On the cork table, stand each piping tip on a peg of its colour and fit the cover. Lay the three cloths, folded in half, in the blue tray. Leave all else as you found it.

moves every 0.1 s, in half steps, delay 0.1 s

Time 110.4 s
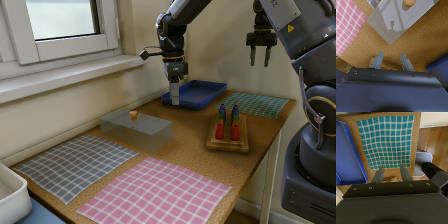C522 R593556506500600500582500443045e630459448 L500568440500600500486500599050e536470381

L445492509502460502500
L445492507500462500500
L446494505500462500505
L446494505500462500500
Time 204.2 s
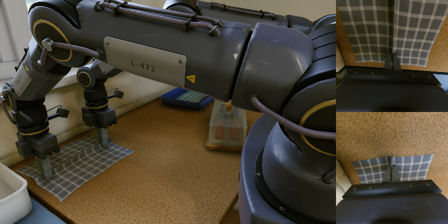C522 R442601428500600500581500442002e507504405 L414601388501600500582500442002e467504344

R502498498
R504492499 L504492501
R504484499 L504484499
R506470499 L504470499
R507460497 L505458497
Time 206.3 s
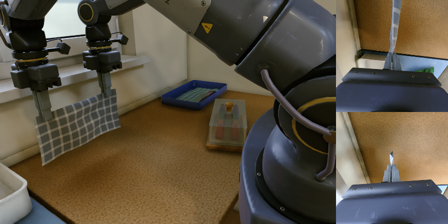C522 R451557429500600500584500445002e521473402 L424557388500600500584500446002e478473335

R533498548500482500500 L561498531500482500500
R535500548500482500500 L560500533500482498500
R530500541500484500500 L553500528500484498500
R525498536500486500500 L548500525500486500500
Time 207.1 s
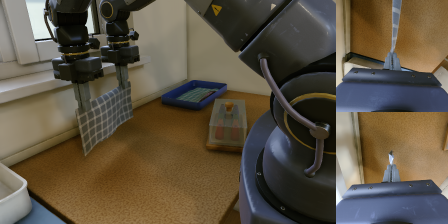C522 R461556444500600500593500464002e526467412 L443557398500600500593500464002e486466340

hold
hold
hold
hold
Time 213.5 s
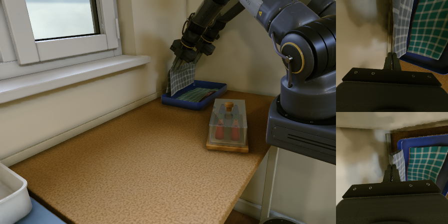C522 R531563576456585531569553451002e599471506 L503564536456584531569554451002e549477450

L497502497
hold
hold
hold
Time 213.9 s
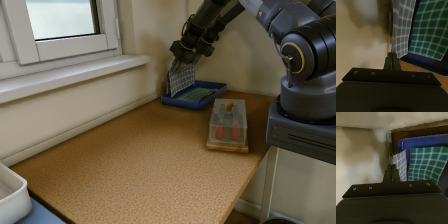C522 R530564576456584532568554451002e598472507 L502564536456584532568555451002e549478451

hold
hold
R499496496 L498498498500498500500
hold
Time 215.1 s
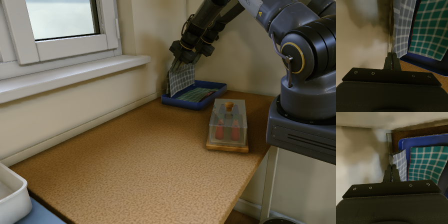C522 R530564576456584532568554451002e598472506 L502564536456584532568555451002e549478451

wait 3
R500502498 L500504498
R500508500 L498508500
R500514502 L496512499
R500516502 L496514499
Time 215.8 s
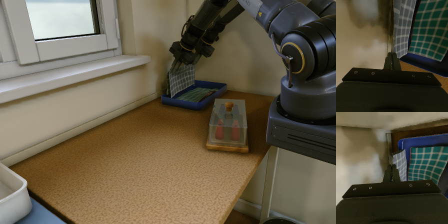C522 R530565576456584532569554451002e598472507 L502565536456584532568555451002e549478451

R500518500 L498518500
R502520500 L501520496
R509520496 L508520491
R516514491 L515516487
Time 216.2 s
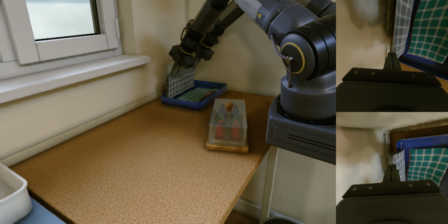C522 R530570577456584531569554451002e597475508 L501570536456584532568555451002e548481452

R523510487 L520512482
R524510485 L521510480
R524512485 L521510480
R524514485 L520512482498500500500
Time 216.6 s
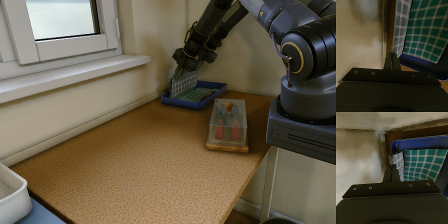C522 R534572574456584531568554451002e599473509 L506573533456584532568555451002e551479452

R522516484 L518514481
R520516484 L518516483
R519516486 L517518485
R519516486 L518520483498500500500
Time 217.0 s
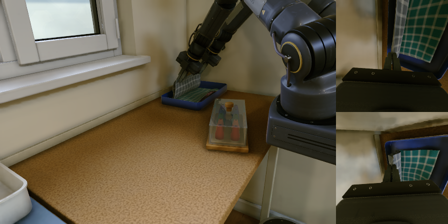C522 R538576571456584532568554451002e602472510 L510576530456584532568554451002e554478453

R519516486498500500500 L520518482
R519516486498500498500 L521518480
R519516486 L519518479500500498500
R519518486 L518520481
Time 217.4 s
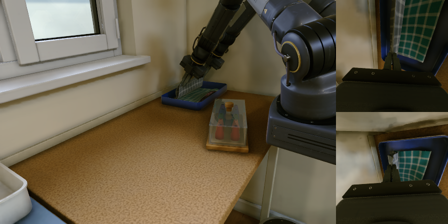C522 R542580568456585531569553451002e604472512 L514580527456584531568554451002e557478454

R521518486 L518518481
R522518484 L520516482498500500500
R522516484500500498500 L518516483
R520516484 L516518485
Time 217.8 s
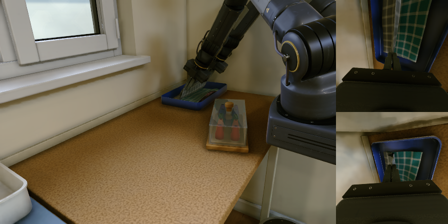C522 R545584566457585530569553451002e606472514 L517584525457585531569553450002e561478454

R518518483 L516518485498500500500
R517518485500502500500 L518518483
R517518485498502500500 L520518484
R520516484498500498500 L520518482
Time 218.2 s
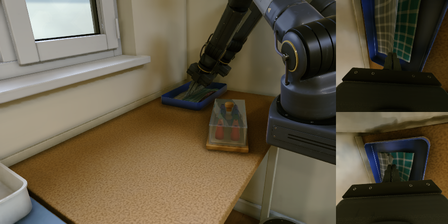C522 R549588563457585530569552450002e608473516 L521588522458586530569552450002e564478456

R522516484 L520514484498500498500
R520514484 L518514483
R517514485 L516512485
R517512489498500498500 L513512486
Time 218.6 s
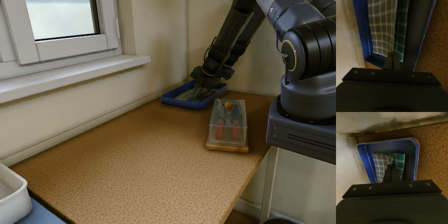C522 R553592560458586530570551450002e611474518 L525592519459586530570551449002e568479457

R512508490 L513508488
R508504491 L508506491
R503502495 L506502493498498498500
hold
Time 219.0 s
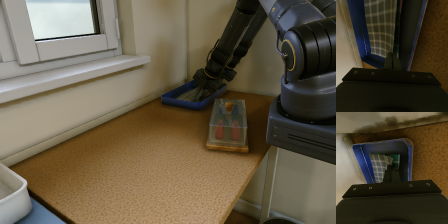C522 R555594558459587529571550450002e612474519 L527594517459586529570551449002e571480457

L500498498500500500500
hold
hold
R500498498500500500515 L499498496500500500515
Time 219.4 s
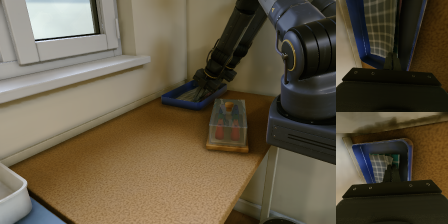C522 R555594558459587529571550450002e612475519 L528594517459587529570550449002e570480457

hold
hold
L500498498
hold
hold
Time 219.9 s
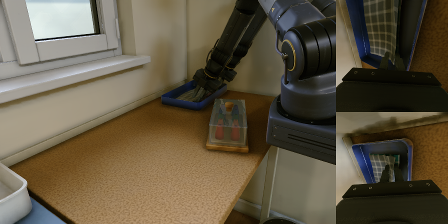C522 R555594558459587529571550450014e612475519 L527594517459587529570550449017e570480457

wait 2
R503490495 L503492495
R506480493 L506486491
R510472490 L511474488
R515468487 L515466487
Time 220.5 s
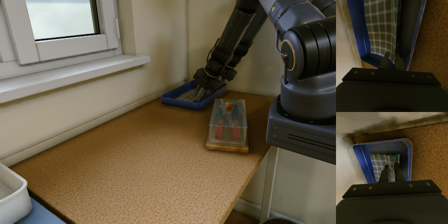C522 R556592558459587529570550450017e612473518 L528592517459587529570550449017e571478457

R519458486 L520458484
R522450482 L523452480
R525448479 L527450479
R528450475500500500508 L527454479500500498508
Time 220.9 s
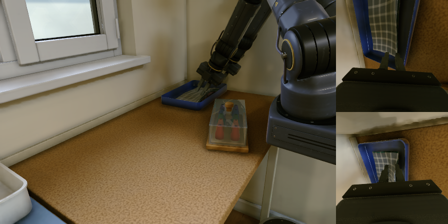C522 R560584555459587529570550450017e616466514 L532584514459587529570550449017e573471452

R533454472497502495500 L530454476497500495500
R535456469494500490529 L531456470494500490529
R536460467492500488500 L532460466492500488500
R538464465492500488540 L532462466492500488529
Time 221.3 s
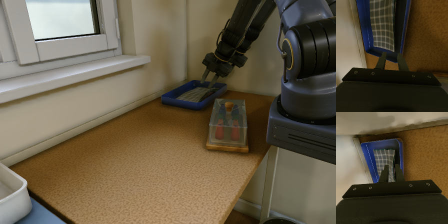C522 R566575550462588527572547449024e620457505 L538575509462588527572547448038e572463444

R539466463492500488529 L536466465490500488500
R541466462490500488536 L537468461490500488529
R539466463490500488500 L537470461490500488500
R536468467492500488522 L537466463492500488522
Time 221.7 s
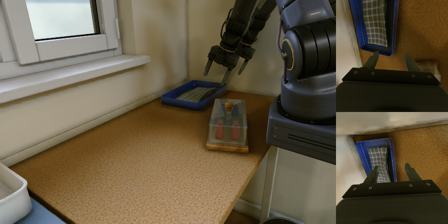C522 R573568544468592523575539446074e622449494 L544569503469592522575538446074e567456436

R533472470492500488500 L536468467492498490500
R530476474494500490508 L529472471494500490507
R523482480495500493500 L521482480495500493500
R516486485497500495500 L512486484497500495500
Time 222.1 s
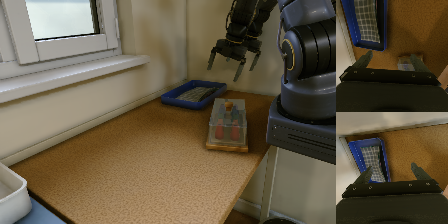C522 R581562537476596516578529444110e625445486 L552562495477596517578528444110e565451429

R508492491499500496500 L506492489
hold
R500498498
hold
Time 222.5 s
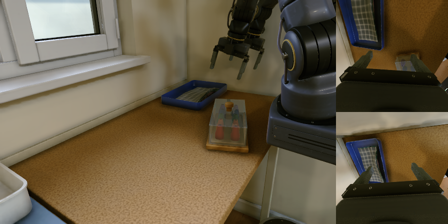C522 R583560535479597515579526444110e625444484 L554560493479597515578526444110e564450427

hold
R497500497500496500500
R490502498500490498493
R486504499500484498500
R484506501501478496486
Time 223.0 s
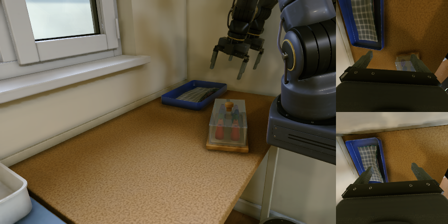C522 R583560535479597515580526446110e625444485 L554560494479597515578526444110e564450427

R479506504501472496500
R472508504501468494493
R471508504501466494500
R471508504501464494493
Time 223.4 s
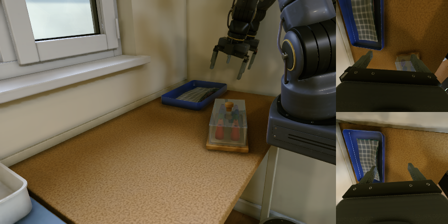C522 R578562536480597511590523463089e622447488 L554560494479597515578526444110e564450427

R474508505501466494500
R474510507501466494493
R472510506501466494500
R472510504501466494493
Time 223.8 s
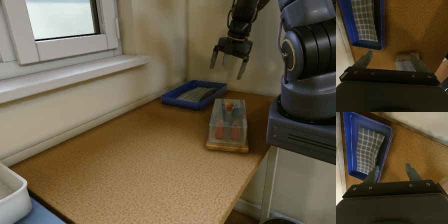C522 R572564538482598507597519487075e618450492 L554560494479597515578526444110e564450427

R472508504501464494500
R472508504501464494493
R472510504501466494500
R472510504503466495493
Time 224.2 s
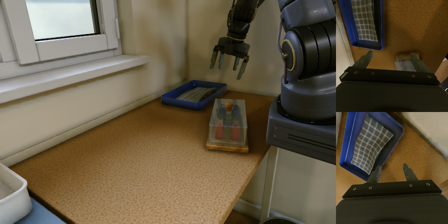C522 R566566539485599503598514512061e614454496 L554560494479597515578526444110e564450427

R471510504501466494500
R472510504501466494493
R472510504501466494500
R472508504501466494495
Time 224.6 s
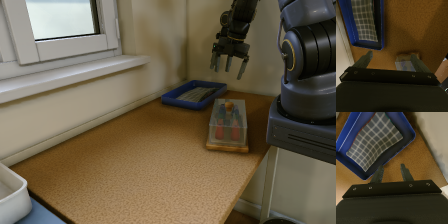C522 R560569541489599501593510536047e609458500 L554560494479597515578526444110e564450427

R472506506501466494500
R472506508501466494500
R472508506501464494500
R474510505501466494500
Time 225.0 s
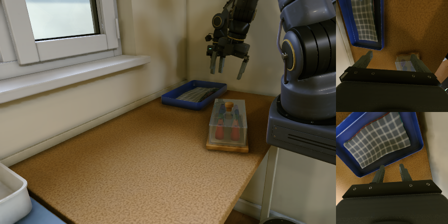C522 R554571542494600499581506558042e604463502 L554560494479597515578526444110e564450427

R475512503503466495500
R475516503503468495500
R481530504501474494500
R488546508501482496500
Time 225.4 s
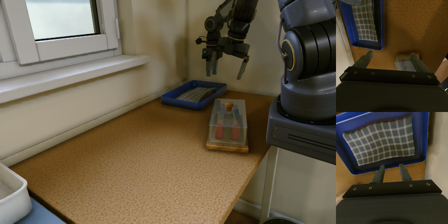C522 R549574543498600500565501576042e600468504 L554560494479597515578526444110e564450427

R493558503
R496556499
R499546496
R502536498
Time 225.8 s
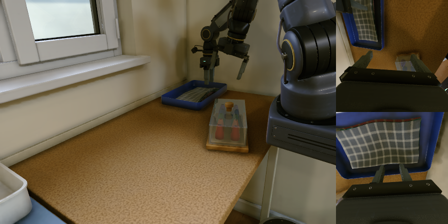C522 R547585545500600500558500581042e595476507 L554560494479597515578526444110e564450427

R502518498
hold
hold
hold
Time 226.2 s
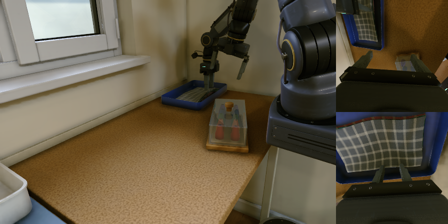C522 R547590545500600500558500581042e594479509 L554560494479597515578526444110e564450427

R502500498
R502506498
R503510497
R503510497
R503510495
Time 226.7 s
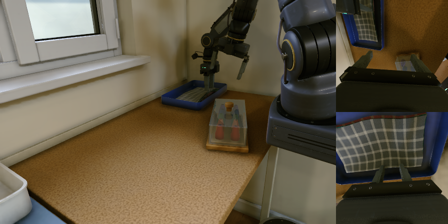C522 R547591544500600500558500581042e593479509 L554560494479597515578526444110e564450427

R503510497
R503510497
R505510497
R505510495
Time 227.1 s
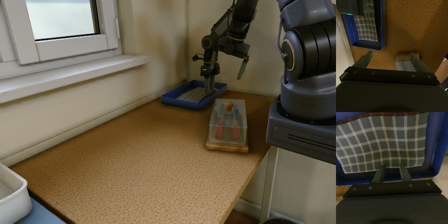C522 R548593544500600500558500581042e593480509 L554560494479597515578526444110e564450427

R505508497
R503506497
R503506497
R503506497
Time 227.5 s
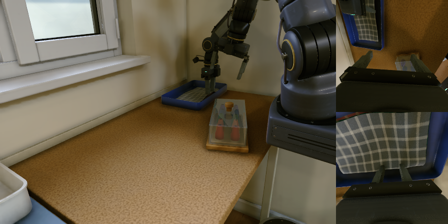C522 R548596544500600500558500581042e593481510 L554560494479597515578526444110e564450427

R502506498
R502508498
R500498498
hold
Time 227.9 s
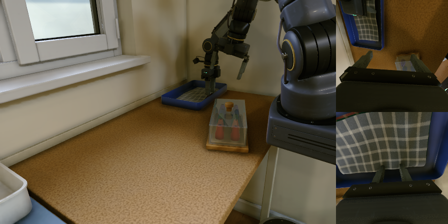C522 R548597544500600500558500581042e592482510 L554560493479597515578526444110e564450427

hold
R502500498
hold
hold
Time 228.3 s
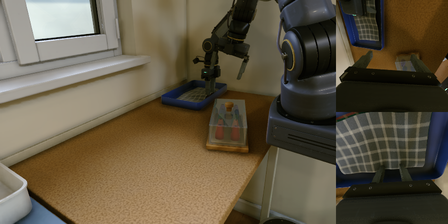C522 R549596544500600500558500581042e592482510 L554560494479597515578526444110e564450427

hold
hold
R500496498
R502490498
R503480497
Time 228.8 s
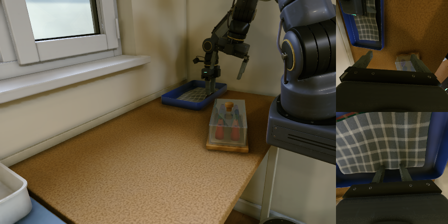C522 R549596544500600500558500581042e592482510 L554560494479597515578526444110e564450427

R500470498
R498462498
R498450498
R503442497500500500503
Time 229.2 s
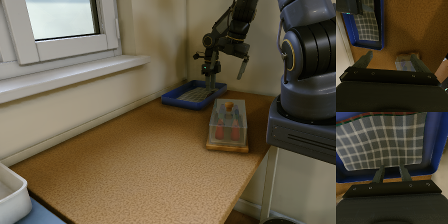C522 R549590544500600500559500581042e594478509 L554560494479597515578526444110e564450427

R509440498
R516444499500500500519
R523448499
R529450498500498500525
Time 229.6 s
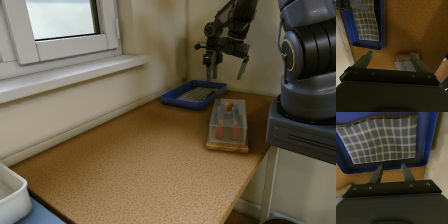C522 R550580543500600500559500581053e599471506 L554560494479597515578526444110e564450427

R535452499
R538454502500500500519
R541454501
R541454501500500498513
